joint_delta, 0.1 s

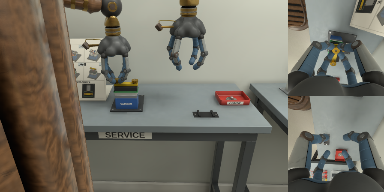R joints 73 97 -101 110 92 -77 83, 607 -457 201, 0 0 -100, 68 -73 0, 70, tips 0 -45 179, 44 0 179, 0 45 179, -45 0 179. L joints 2 88 -101 82 89 -78 -53, 646 -177 137, 0 0 -100, 69 73 0, 21, tips 0 20 176, 20 0 177, 0 -21 177, -21 0 177. Torso joints 415. Base. Camera -231 -221 465, 90 -7 -43, -9 -100 -2

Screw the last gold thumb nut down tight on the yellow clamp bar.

R500500500500500500500499t500500500i499500500m500500500r500501500 L500502498500503501267485t500485491i477501486m500523486r525499484 B500500500
